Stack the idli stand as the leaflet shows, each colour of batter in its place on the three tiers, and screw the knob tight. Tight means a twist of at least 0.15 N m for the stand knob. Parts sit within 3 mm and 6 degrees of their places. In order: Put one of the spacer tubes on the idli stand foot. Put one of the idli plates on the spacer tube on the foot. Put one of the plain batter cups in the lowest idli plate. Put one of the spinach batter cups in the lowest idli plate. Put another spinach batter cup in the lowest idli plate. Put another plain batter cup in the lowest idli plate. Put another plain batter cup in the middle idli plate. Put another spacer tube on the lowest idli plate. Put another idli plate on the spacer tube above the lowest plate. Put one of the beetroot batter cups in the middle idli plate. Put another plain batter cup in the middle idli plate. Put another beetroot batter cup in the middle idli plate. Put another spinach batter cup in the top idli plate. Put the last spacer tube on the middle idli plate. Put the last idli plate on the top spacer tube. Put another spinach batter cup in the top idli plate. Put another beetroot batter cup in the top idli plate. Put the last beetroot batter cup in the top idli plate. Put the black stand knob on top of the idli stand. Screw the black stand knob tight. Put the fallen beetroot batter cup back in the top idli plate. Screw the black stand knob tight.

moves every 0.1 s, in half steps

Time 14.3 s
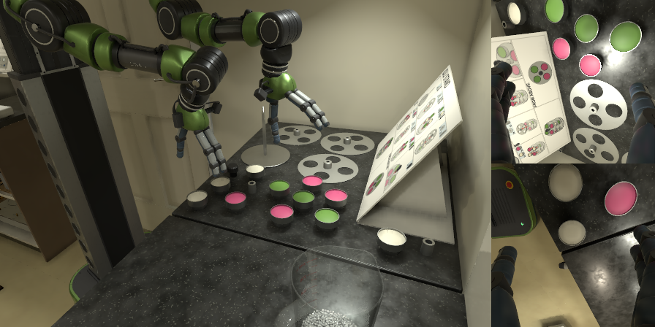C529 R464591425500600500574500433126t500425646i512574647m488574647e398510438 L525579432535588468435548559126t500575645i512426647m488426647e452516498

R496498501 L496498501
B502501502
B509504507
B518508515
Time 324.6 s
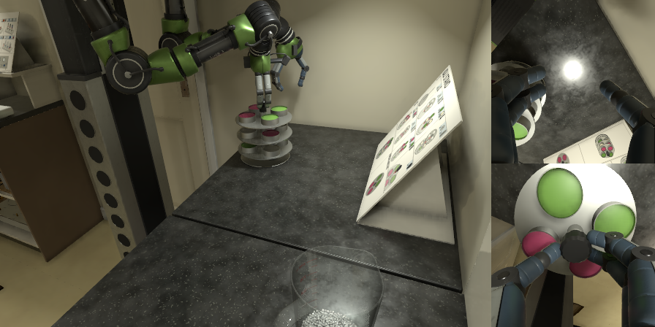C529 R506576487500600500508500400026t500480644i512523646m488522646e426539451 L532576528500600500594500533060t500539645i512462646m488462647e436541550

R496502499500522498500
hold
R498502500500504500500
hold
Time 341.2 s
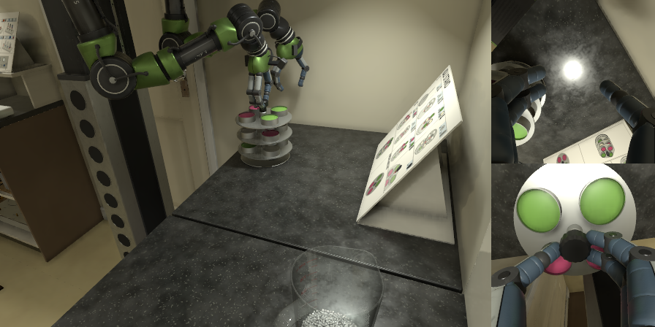C529 R507576487500600500450500413025t500479645i512522646m488520646e416541450 L532577528500600500594500533060t500539645i512462646m488462647e437541550

R496502499500526500500
R496502499500538500500
R496502499500544500500
R496502499500548500500
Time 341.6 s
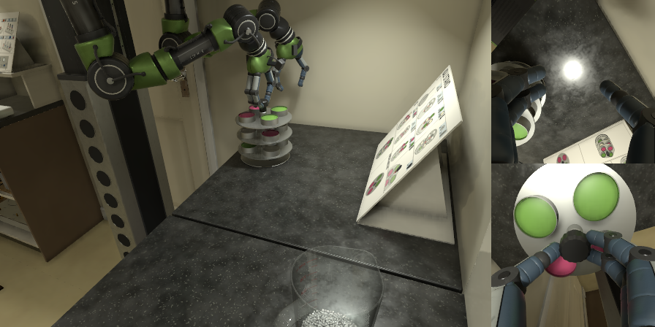C529 R507576487500600500433500425025t500479645i512522646m488520646e415542450 L532576528500600500594500533060t500539645i512462646m488462647e436541550

R496502499500548500500
R496502499500546500500
R496502499500542500500
R496502499500530500500
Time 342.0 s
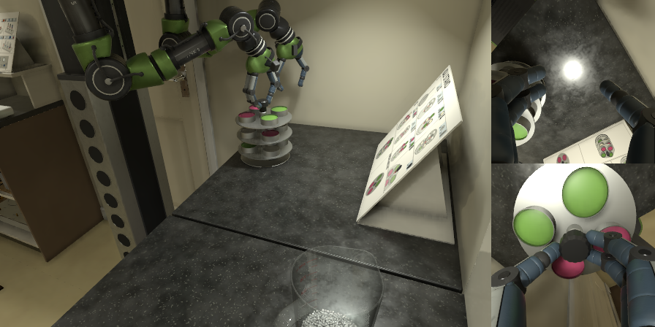C529 R507576487500600500417500444025t500479645i512522646m488520646e413542450 L532577528500600500594500533060t500539645i512462646m488462647e437541550

hold
hold
Rt500512496i500490497m500491498
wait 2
Rt500506498i500495499m500495499
Rt500501500i500500501m500500499
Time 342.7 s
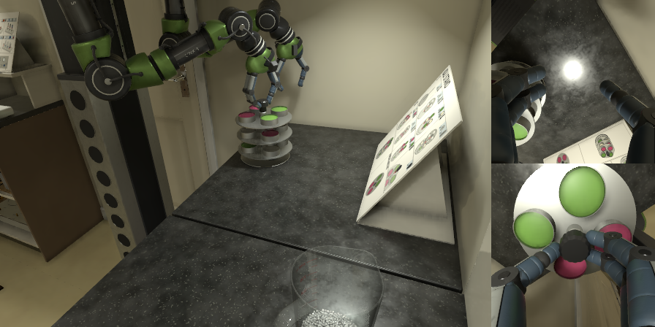C529 R507576487500600500414500448027t500478645i512523647m488521647e412542450 L532576528500600500594500533060t500539645i512462646m488462647e437541550

Rt500499500i500502500m500502500
Rt500498500i500503500m500503500
Rt500497500i500504500m500504500
Rt500493500i500507500m500507500
Rt500493500i500504500
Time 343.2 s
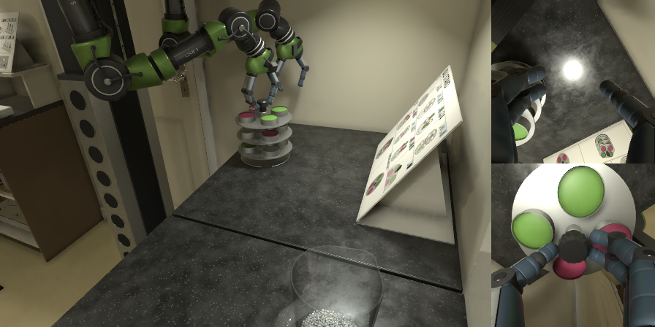C529 R507577487500600500414500448037t500473646i512528647m488526647e412542450 L532576528500600500594500533060t500539645i512462646m488462647e437541550

Rt500495500
hold
hold
R498498500500486500500
R498496498500464500500
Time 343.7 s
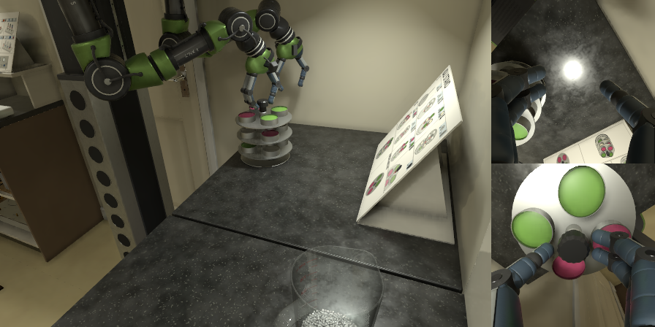C529 R507577487500600500416500445042t500469646i512529647m488529647e412542450 L532576528500600500594500533060t500539645i512462646m488462647e437541550

R495496497500434500500
R496498499500408500500
R498498498500388500500
R498498500502374500500
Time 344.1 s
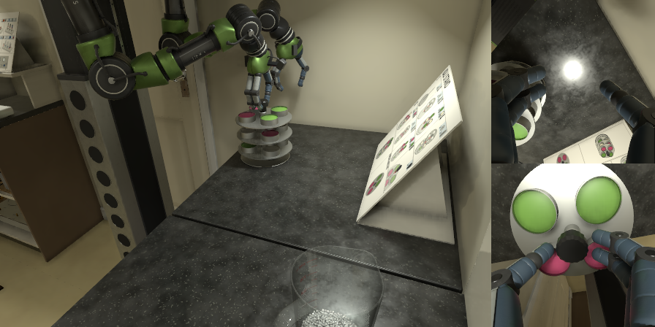C529 R506577486500600499455499411042t500469646i512529647m488529647e416541450 L532576528500600500594500533060t500539645i512462646m488462647e437541550

R498496502502368500500
R498496500502370500500
R498496500502380500500
R496496501502398500500
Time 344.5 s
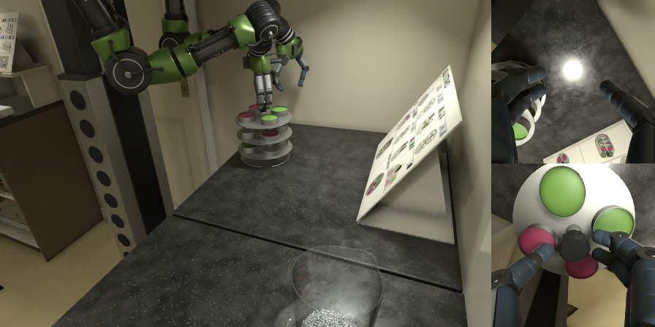C529 R506576486501600500524500403042t500469646i512529647m488529647e426539451 L532577528500600500594500533060t500539645i512462646m488462647e437541550

R496496501500424502500
R496498501500456502500
hold
hold
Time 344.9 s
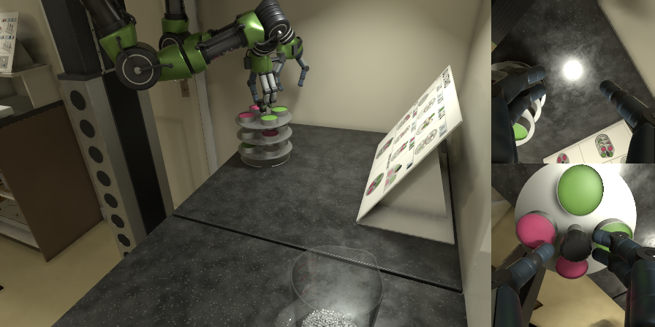C529 R506576487500600500549500413042t500469646i512529647m488529647e432537453 L532576528500600500594500533060t500539645i512462646m488462647e436541550

Rt500505500i500495500m500495500
hold
Rt500505500i500495500m500495500
Rt500505500i500495500m500495500
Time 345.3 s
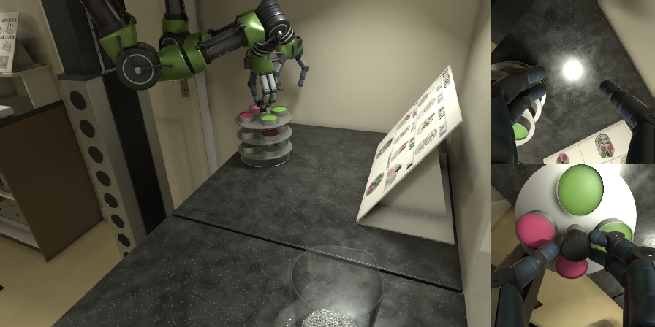C529 R506576487500600500549500413033t500474645i512525647m488524647e432537453 L532576528500600500594500533060t500539645i512462646m488462647e436541550

Rt500505500i500499500m500495500
Rt500505500m500495500
Rt500505500m500500499
Rt500503499i500496499m500497499
Rt500507497i500492498m500493498
Rt500511496i500488497m500489497
R498500500500506500500t500510496i500489497
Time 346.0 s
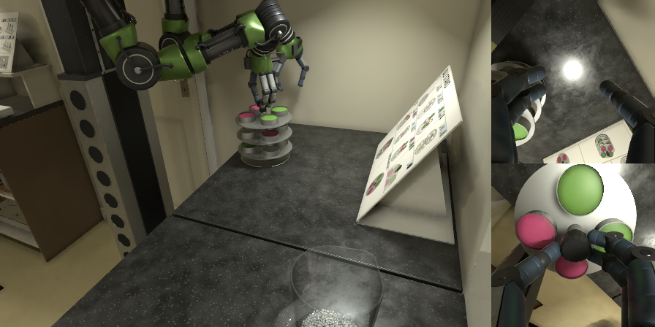C529 R506576487500600500549500413026t500479645i512524647m488521647e432537453 L532576528500600500594500533060t500539645i512462646m488462647e436541550

R498500500500520500500t500507498i500492498m500492498
R498502500500532500500m500493498
R498502500500542500500t500508497i500492498m500492498
R498502500500548498500t500510496i500491497m500491497
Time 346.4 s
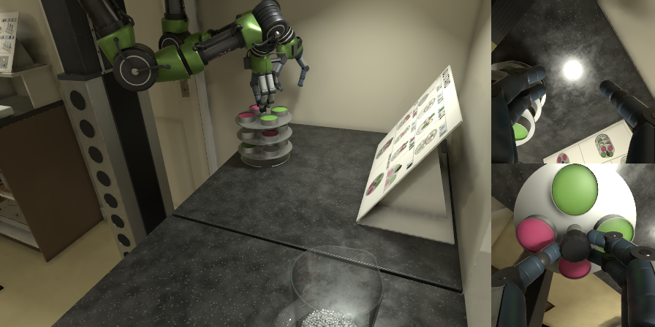C529 R506576487500600500536500407026t500479645i512523647m488521646e430538452 L532576528500600500594500533060t500539645i512462646m488462647e436541550

R498502500500550498500t500511496i500490497m500490497
R498502500500550500500
R498500500502546500500i500490497
R498500500502538500500
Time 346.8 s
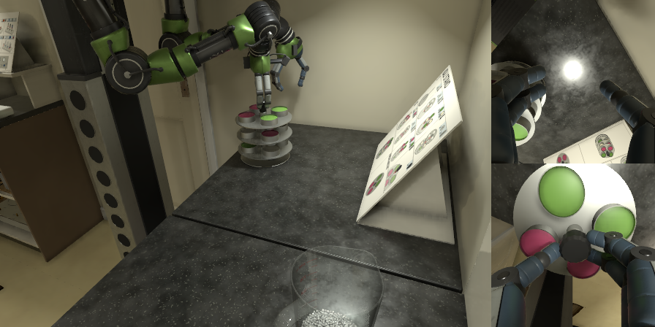C529 R506576487500600500509500400025t500479645i512523646m488521646e425539451 L532576528500600500594500533060t500539645i512462646m488462647e437541550

hold
hold
hold
hold
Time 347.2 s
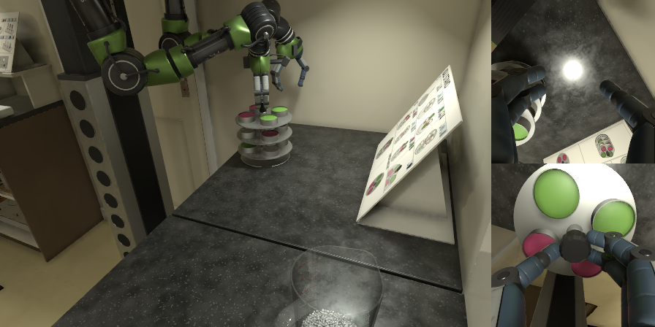C529 R506576487500600500499500400025t500479645i512523646m488520646e424540451 L532576528500600500594500533060t500539645i512462646m488462647e437541550

R498500498500514500500
R498500500500526500500
R498500500500538500500
R498500498500544500500
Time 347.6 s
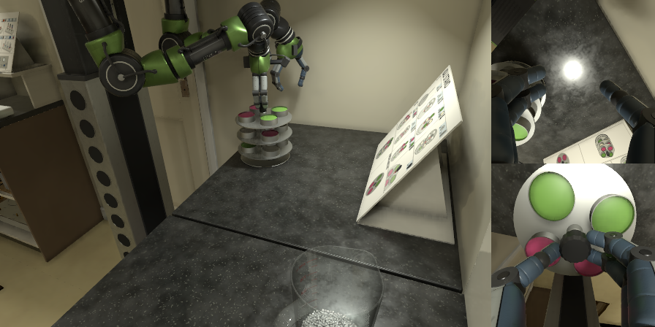C529 R506576487500600500485500401025t500479645i512523646m488520646e422540451 L532576528500600500594500533060t500539645i512462646m488462647e437541550

R498500498500548500500
R498500498500548500500
R498500498500546498500
R498500498500542498500
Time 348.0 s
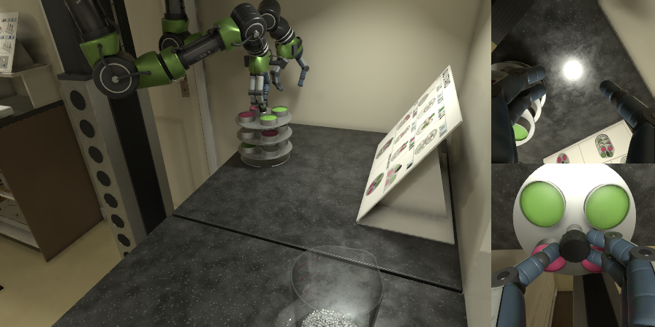C529 R506576487500600500459500409025t500479645i512522646m488520646e418541450 L532577528500600500594500533060t500539645i512462646m488462647e437541550

R498500498500530498500
hold
hold
hold
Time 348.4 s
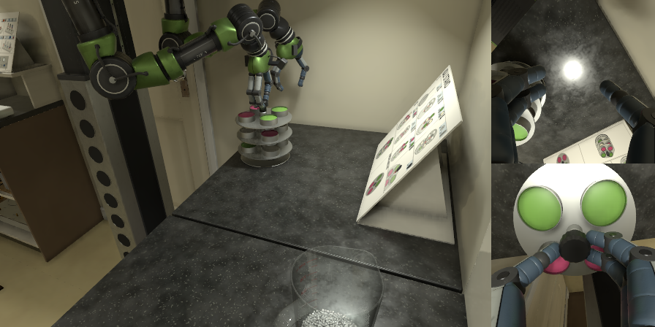C529 R507576487500600500451500413025t500479645i512522646m488520646e417541450 L532576528500600500594500533060t500539645i512462646m488462647e437541550

hold
R498502498500514500500
R497502496500526500500
R497502496500538500500
R497502496500544500500
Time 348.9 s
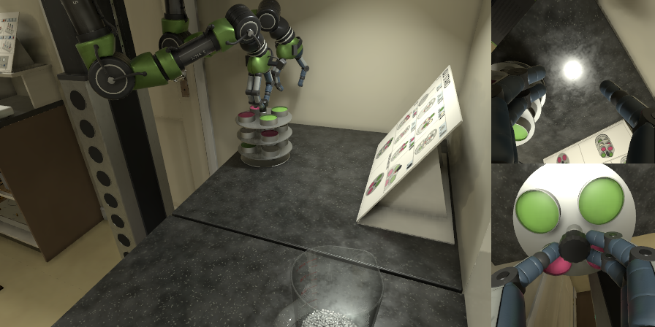C529 R507576487500600500441500419025t500479645i512522646m488520646e415541450 L532576528500600500594500533060t500539645i512462646m488462647e437541550

R498500498500548500500
R498500498500550500500
R498500498500548500500
R496500499500542500500
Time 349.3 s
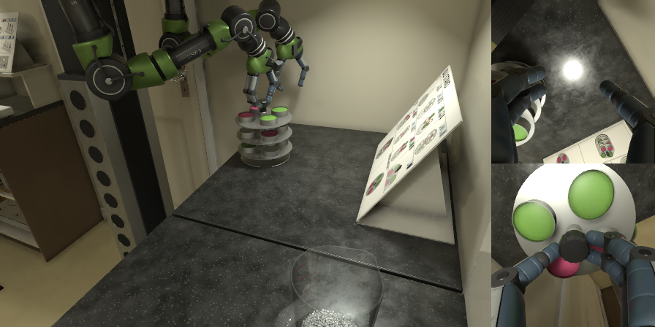C529 R507576487500600500422500437025t500479645i512522646m488520646e413542450 L532577528500600500594500533060t500539645i512462646m488462647e437541550

R496500499500530498500
hold
hold
hold
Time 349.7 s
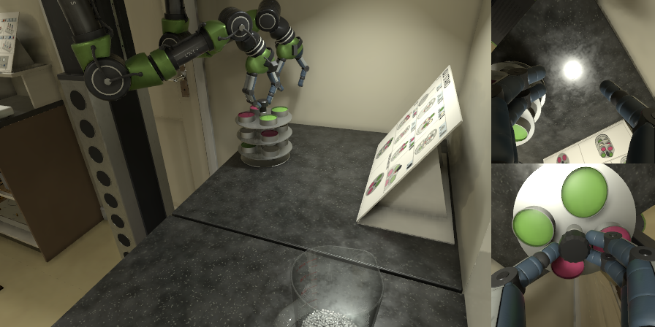C529 R507576487501600500415500448025t500479645i512522646m488520646e412542450 L532577528500600500594500533060t500539645i512462646m488462647e437541550

hold
Rt500509497i500493498m500494498
Rt500503499i500498499m500498499
Rt500499500i500501500m500501500
Rt500498500i500502500m500502500
Rt500497500i500504500m500504500
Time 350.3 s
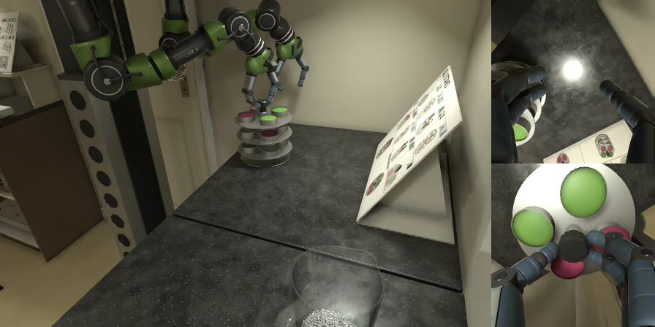C529 R507577487501600500415500448030t500476645i512524646m488521646e412542450 L532576528500600500594500533060t500539645i512462646m488462647e437541550

Rt500497500i500505500m500505500
Rt500495500m500507500
Rt500495500
Rt500497500
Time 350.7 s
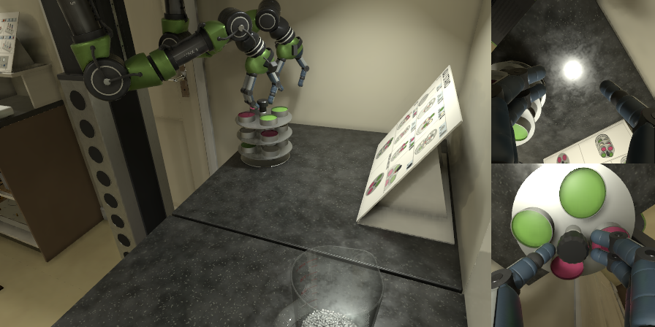C529 R507577487501600500414500448040t500471645i512528646m488528646e412542450 L532576528500600500594500533060t500539645i512462646m488462647e437541550

Ri500501500
R498498500500496500500
R498498500500476500500
R498498498500450500500
R498498498500420502500
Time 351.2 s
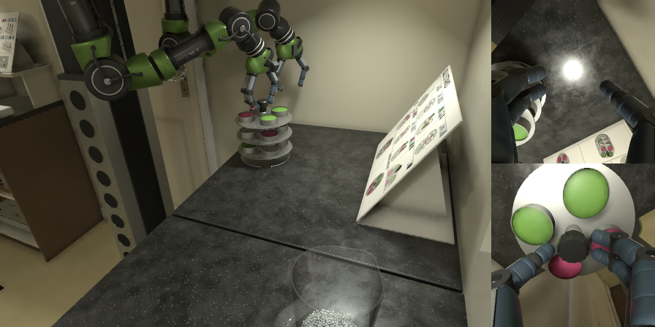C529 R506577487500600500421500439041t500470645i512529646m488529646e413542450 L532576528500600500594500533060t500539645i512462646m488462647e437541550

R498498498500398500500
R498498500500380500500
R498496502502370500500
R498496502502368500500
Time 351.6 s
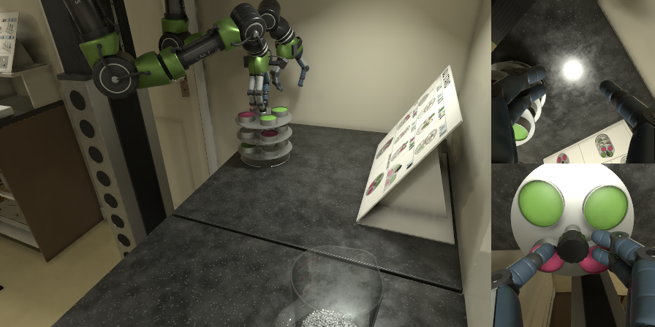C529 R506577486500600499472499404041t500470645i512529646m488529646e420541450 L532576528500600500594500533060t500539645i512462646m488462647e437541550

R498496502502374500500
R498496500502390502500
R496496501502408502500
R496496501500440502500
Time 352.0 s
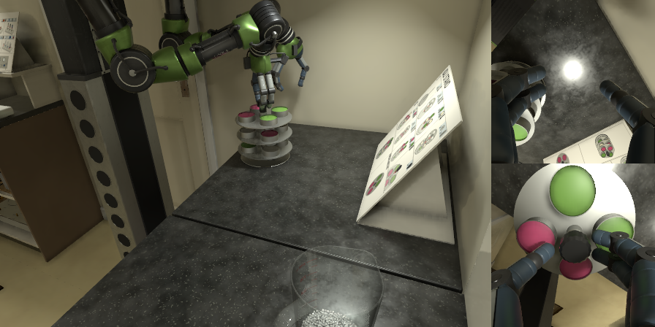C529 R506576487501600500536500407041t500470645i512529646m488529646e430538452 L532577528500600500594500533060t500539645i512462646m488462647e436541550

hold
hold
Rt500503500i500497500m500497500
Rt500504500i500496500m500496500
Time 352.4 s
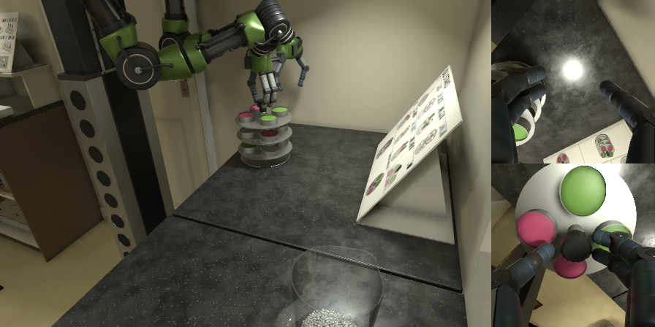C529 R506576487500600500549500413041t500471645i512528646m488528646e432537453 L532576528500600500594500533060t500539645i512462646m488462647e436541550

R498498498500500500500
Rt500504500i500496500m500496500
Rt500504500i500496500m500496500
Ri500499500
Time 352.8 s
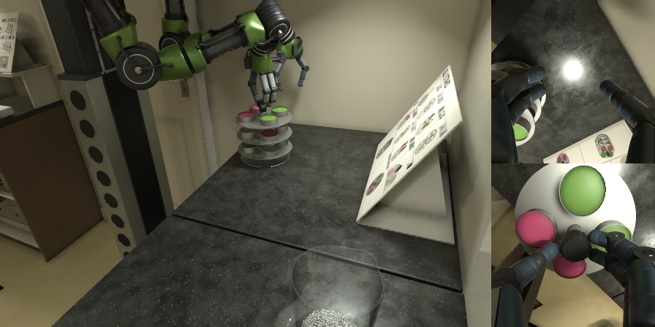C529 R506576487500600500549500413031t500476645i512525646m488524646e432537453 L532577528500600500594500533060t500539645i512462646m488462647e436541550

Rt500504500i500501500m500496500
Rt500504500m500501500
R498500500500502500500t500499500i500499500m500501500
R498502500500512500500t500503499i500496499m500497499
R498504500500526500500t500507497i500492498m500492498
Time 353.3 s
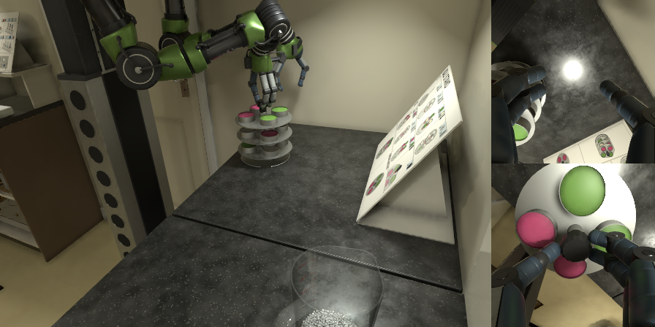C529 R506576487500600500547500412029t500478645i512525646m488524646e432537453 L532576528500600500594500533060t500539645i512462646m488462647e436541550

R498504500500538500500t500506498i500494499m500494499
R498504498500546500500t500506498i500494499m500494499
R498504498500550498500t500507498i500494499m500493498
R498502498500550498500t500509498i500493499m500491498
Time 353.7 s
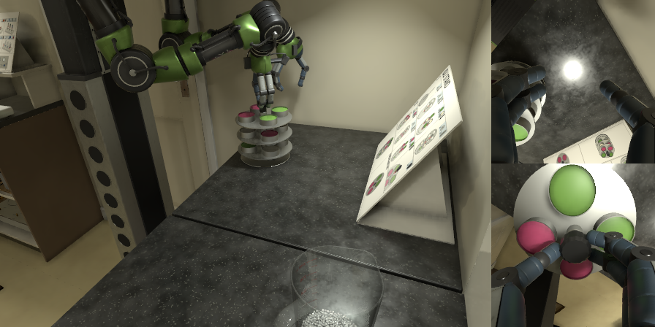C529 R506577487500600500526500403026t500479644i512523646m488522646e428538452 L532576528500600500594500533060t500539645i512462646m488462647e436541550

R498502498502548498500t500510497i500493498
R498502498502544500500
Ri500492498
R498502498500518500500
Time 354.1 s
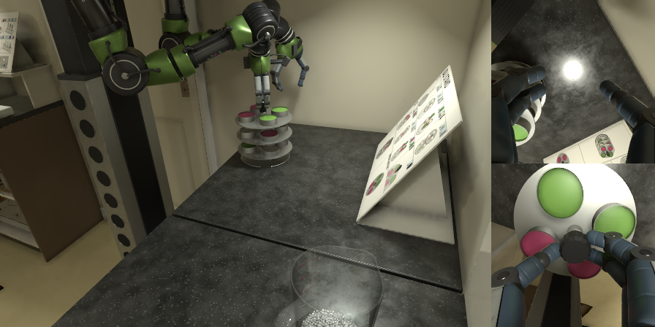C529 R506577487500600500502500400025t500479644i512522646m488521646e424540451 L532576528500600500594500533060t500539645i512462646m488462647e437541550

hold
hold
hold
hold
R496502499500510500500
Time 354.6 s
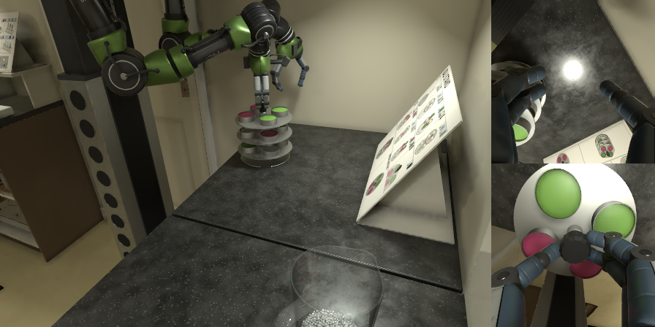C529 R506577487500600500499500400025t500479644i512522646m488521646e424540451 L532576528500600500594500533060t500539645i512462646m488462647e437541550

R496502499500520500500
R498502498500530500500
R498502498500534500500
R498502498500534500500
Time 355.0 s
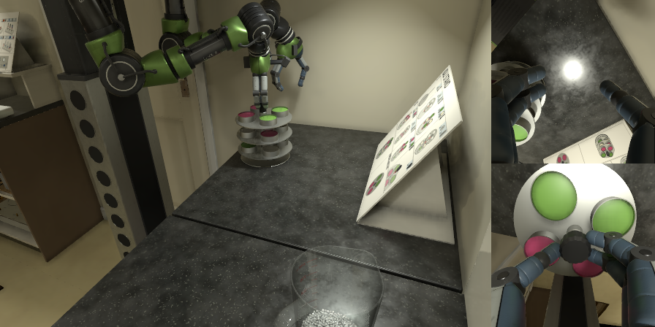C529 R507577487500600500486500401025t500479644i512522646m488521646e422540450 L532576528500600500594500533060t500539645i512462646m488462647e437541550

R498502498500532500500
R498502498500524500500
hold
hold
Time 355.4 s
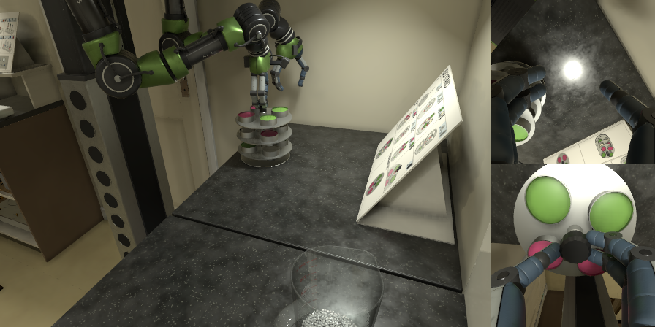C529 R507577487500600500472500404025t500479644i512522646m488521646e420541450 L532576528500600500594500533060t500539645i512462646m488462647e437541550

hold
hold
R498500498500518500500
R498500498500538500500
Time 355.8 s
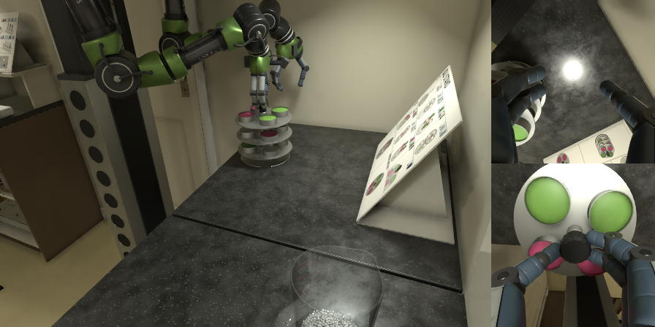C529 R507577487500600500470500405025t500479644i512522646m488521646e420541450 L532576528500600500594500533060t500539645i512462646m488462647e437541550

R498500498500556500500
R497500496500566500500
R497500496500570500500
R498500498500570498500
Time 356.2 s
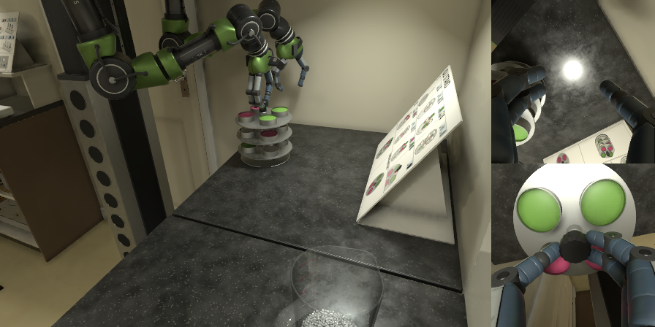C529 R507576487499600500440500420025t500479644i512522646m488521646e416541450 L532577528500600500594500533060t500539645i512462646m488462647e437541550

R498500498500568498500
R498500498500562498500
R498500498500542498500
R496500499500524500500
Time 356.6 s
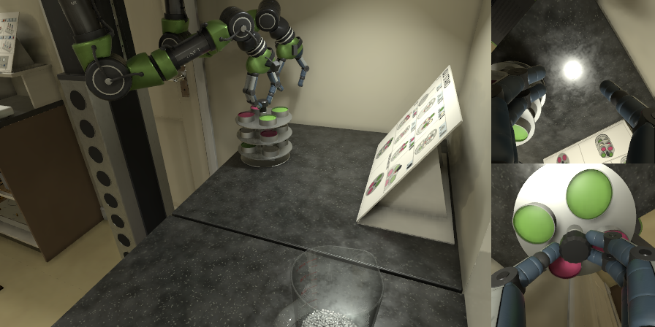C529 R507577487500600500417500445025t500479644i512522646m488521646e413542450 L532576528500600500594500533060t500539645i512462646m488462647e437541550

R496500499500510500500
hold
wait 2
Rt500505498i500497499m500496498
Rt500501500i500499500m500500501
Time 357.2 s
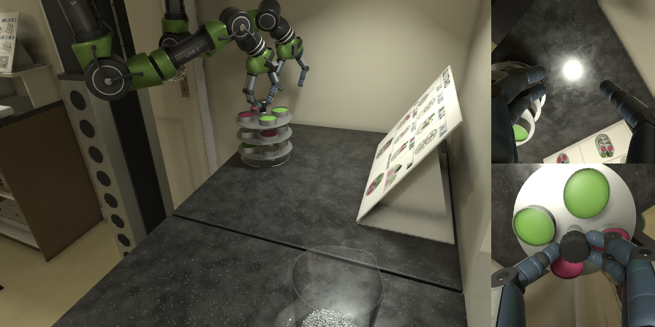C529 R507577487500600500415500448026t500478644i512522646m488521646e413542450 L532576528500600500594500533060t500539645i512462646m488462647e437541550

Rt500499500i500502500m500502500
Rt500498500i500503500m500503500
Rt500497500i500504500m500504500
Rt500492500i500507500m500508500
